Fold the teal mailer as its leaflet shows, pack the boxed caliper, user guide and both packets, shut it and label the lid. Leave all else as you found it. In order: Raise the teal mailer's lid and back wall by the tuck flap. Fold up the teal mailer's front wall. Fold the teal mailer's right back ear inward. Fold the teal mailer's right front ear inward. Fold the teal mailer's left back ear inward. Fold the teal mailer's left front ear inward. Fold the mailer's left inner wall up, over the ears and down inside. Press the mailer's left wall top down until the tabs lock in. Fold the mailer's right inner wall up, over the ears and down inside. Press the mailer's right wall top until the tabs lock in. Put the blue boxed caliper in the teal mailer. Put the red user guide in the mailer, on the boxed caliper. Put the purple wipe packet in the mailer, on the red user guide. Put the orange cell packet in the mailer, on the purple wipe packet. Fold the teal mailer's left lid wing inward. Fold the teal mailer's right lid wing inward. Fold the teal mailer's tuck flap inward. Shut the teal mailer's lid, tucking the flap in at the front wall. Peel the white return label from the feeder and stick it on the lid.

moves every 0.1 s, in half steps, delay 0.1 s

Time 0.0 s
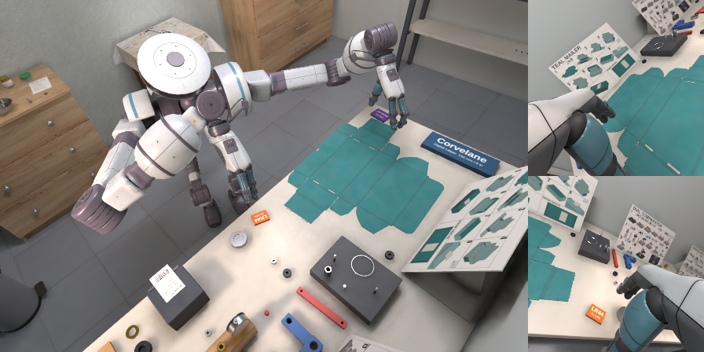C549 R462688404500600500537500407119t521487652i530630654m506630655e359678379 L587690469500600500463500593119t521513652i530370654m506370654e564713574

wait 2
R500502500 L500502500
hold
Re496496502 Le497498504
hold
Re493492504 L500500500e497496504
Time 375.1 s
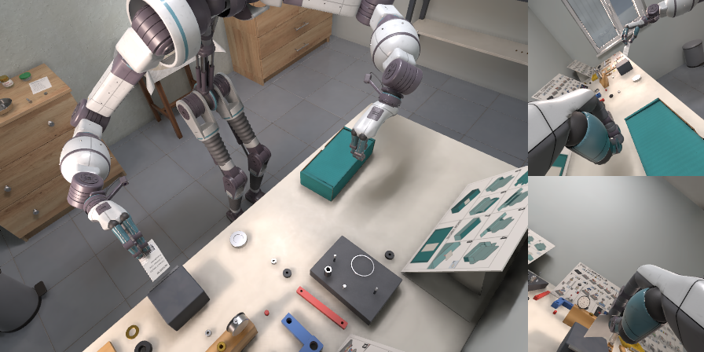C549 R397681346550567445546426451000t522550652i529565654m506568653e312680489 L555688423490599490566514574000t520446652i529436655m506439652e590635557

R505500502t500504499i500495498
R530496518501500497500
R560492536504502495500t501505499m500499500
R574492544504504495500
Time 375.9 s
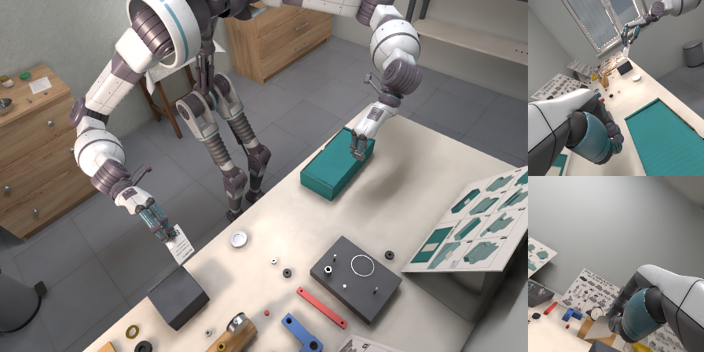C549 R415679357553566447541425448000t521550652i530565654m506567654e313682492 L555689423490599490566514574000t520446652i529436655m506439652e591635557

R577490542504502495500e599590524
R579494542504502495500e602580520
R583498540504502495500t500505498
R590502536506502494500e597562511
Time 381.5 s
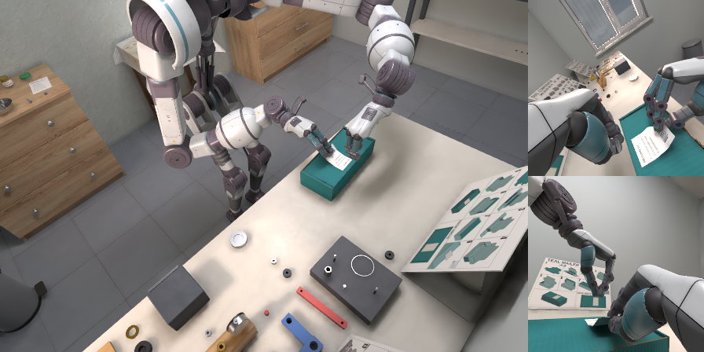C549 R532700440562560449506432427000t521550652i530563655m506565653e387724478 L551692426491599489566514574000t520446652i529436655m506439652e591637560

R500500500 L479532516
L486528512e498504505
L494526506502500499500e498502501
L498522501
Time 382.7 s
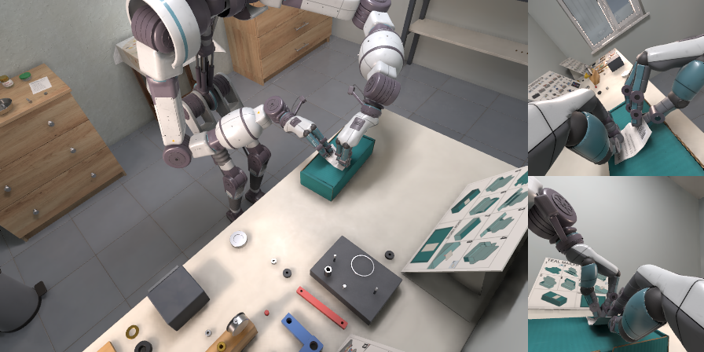C549 R532701440562560449506432427000t522550653i530564655m506565653e387723478 L546703430491599490566513574000t520445651i529435655m506438652e589641562

R501496497t501504499i500496499
R502492495t500499500i500499500
R502490492i500501500m500501500e502500487
R501492490
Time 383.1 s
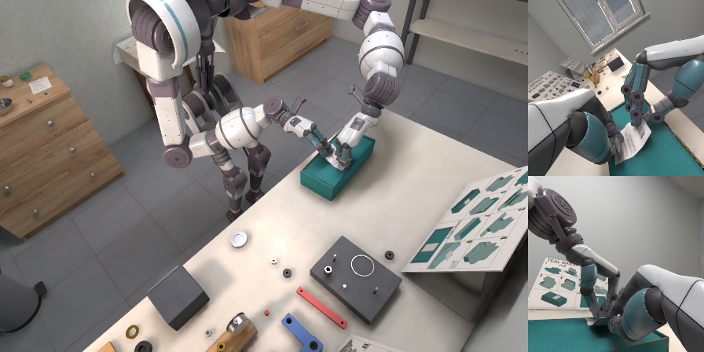C549 R532700440562560449506432427000t522549653i530564655m506565653e387723478 L546703430492599490566513574000t520445651i529435655m506438652e589641562

R499498494t500500499i500502500m500502500
R496504500t499500500i500502500m500502500
R495506503t499496500i500506500m500505500
R493504504t499491500i500512500m500509501
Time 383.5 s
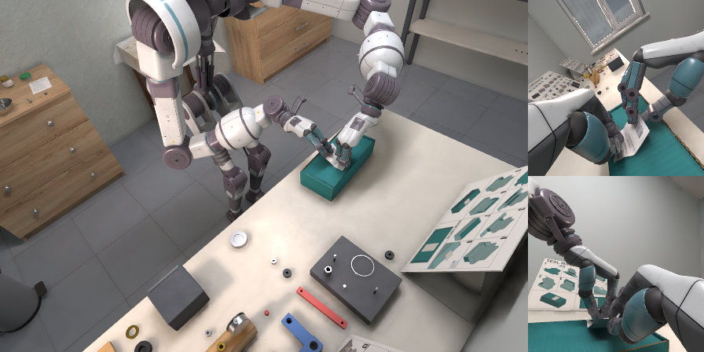C549 R532699439562560449506432427000t522546653i530565655m506567653e387723477 L546703430491599490566513574000t520445651i529435655m506438652e589641562

R496504505t499489499m500509501
R497502506t499491499
R494498510
R491496509m500501500
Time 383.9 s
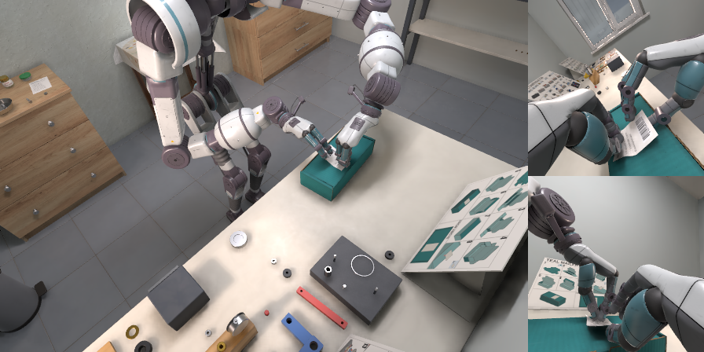C549 R531701440562560449506432427021t521535653i530577655m506576654e386723477 L546703430491599490566513574000t520445651i529435655m506438652e589641562

R491496509 Lt505472486
R491498509t499499500
R493500504t500504501
R496502500t500505501
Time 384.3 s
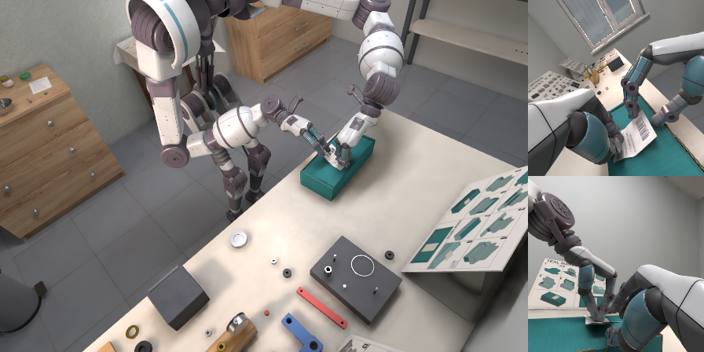C549 R529700442562560449506432427024t521533653i530577655m506577654e384723479 L546703430491599490566513574000t520445651i529435655m506438652e589641562

R496502500t500505500
R496500502
Rt500501500
hold
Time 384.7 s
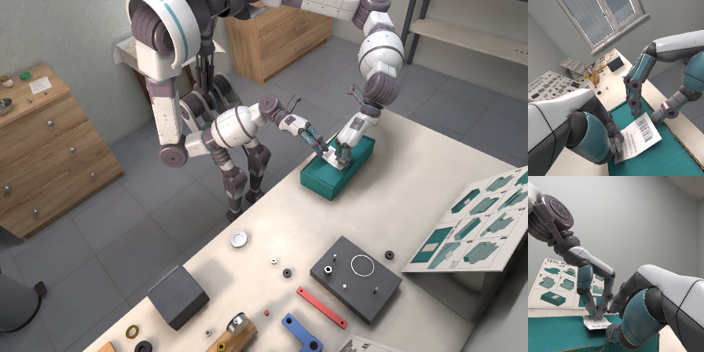C549 R528700442562560449506432427019t521538653i530577655m506577654e383723479 L546703430491599490566513574000t520445651i529435655m506438652e589641562

hold
hold
hold
R503502496
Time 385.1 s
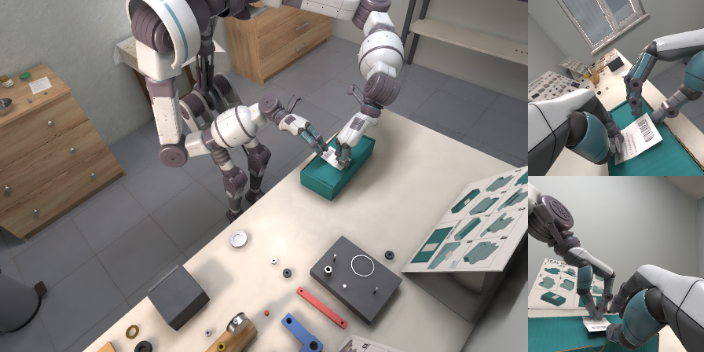C549 R528700442562560449506432427018t521538653i530577655m506577654e383723479 L546703430491599490566513574000t520445651i529435655m506438652e589641562

hold
hold
hold
hold
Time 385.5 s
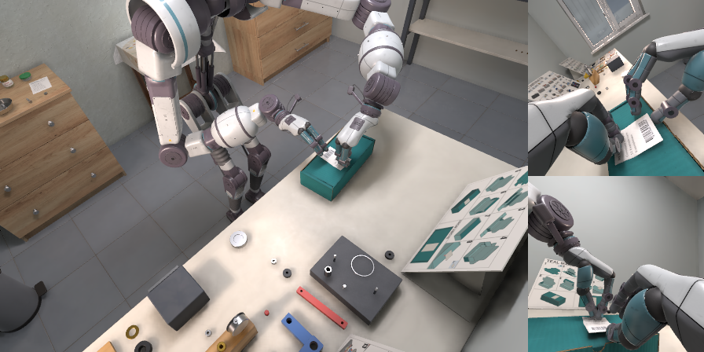C549 R528700442562560449506432427018t521538653i530577655m506577654e383723479 L546703430491599490566513574000t520445651i529435655m506438652e589641562

hold
hold
hold
hold
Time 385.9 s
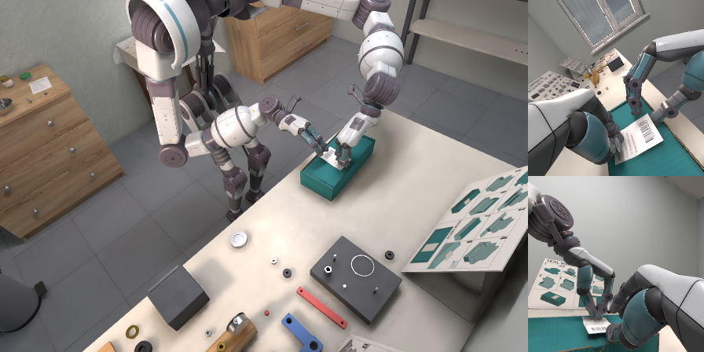C549 R528700442562560449506432427018t521538653i530577655m506577654e383723479 L546703430491599490566513574000t520445651i529435655m506438652e589641562

hold
hold
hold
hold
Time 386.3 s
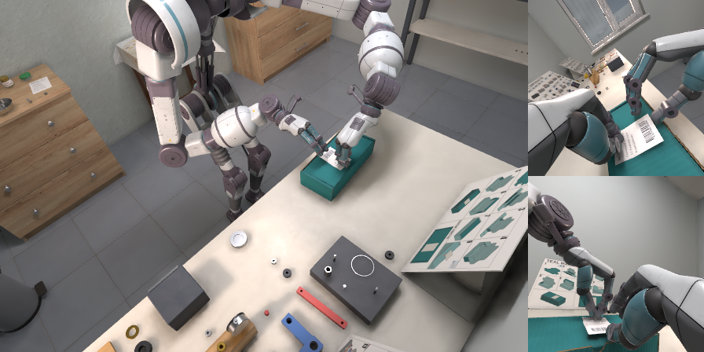C549 R528700442562560449506432427018t521538653i530577655m506577654e383723479 L546703430491599490566513574000t520445651i529435655m506438652e589641562

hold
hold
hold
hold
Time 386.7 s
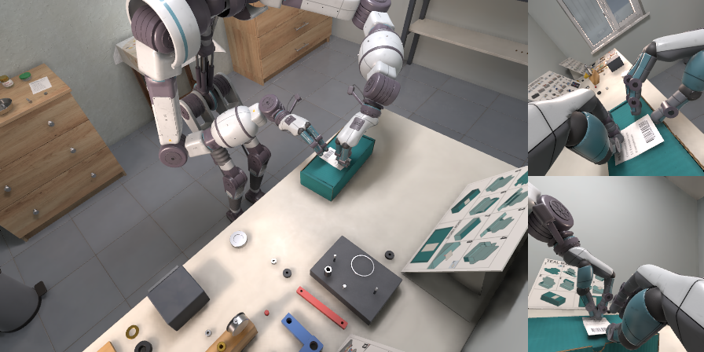C549 R528700442562560449506432427018t521538653i530577655m506577654e383723479 L546703430491599490566513574000t520445651i529435655m506438652e589641562

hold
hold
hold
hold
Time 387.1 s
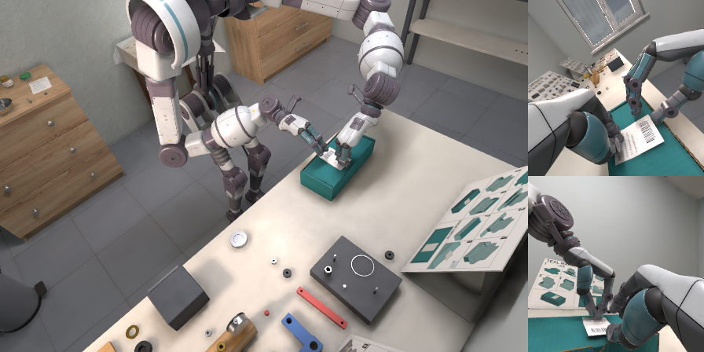C549 R528700442562560449506432427018t521538653i530577655m506577654e383723479 L546703430491599490566513574000t520445651i529435655m506438652e589641562

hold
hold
R494494494t500498500i499502500m500502500
R488486491t500499500
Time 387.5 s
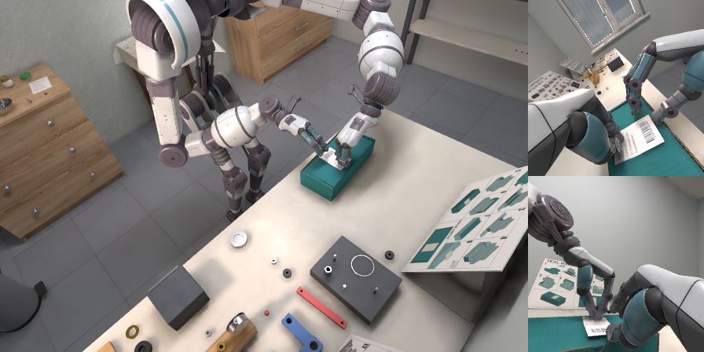C549 R528700442562560449506432427018t521538653i530577655m506577654e383723479 L546703430491599490566513574000t520445651i529435655m506438652e589641562

R484482491t500496500i500505500m500505500
R484480491501498502500t500499500i500501500m500501500e487496484 L503516501
R485482485502498504500t500496500i500503500m500503500e488496477 L503506501
R488484482501496506500t500499500i500501500m500501500 L501494502
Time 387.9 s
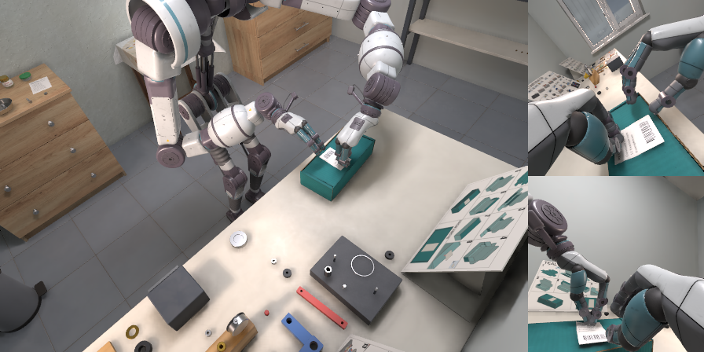C549 R524696441562561450507432427025t521535653i530581655m506581654e380722477 L546703430491599490566513574000t520444651i529435655m506438652e589641563

R489486479502494508500t500496500i500504500m500504500 L496484509
R488486477503494510500t500499500i500501500m500501500 L486478517
R487488475503494510500t500496500i500504500m500504500 L477488524
R488490473501494511500t501499500i500501500m500501500 L475502525e503494519
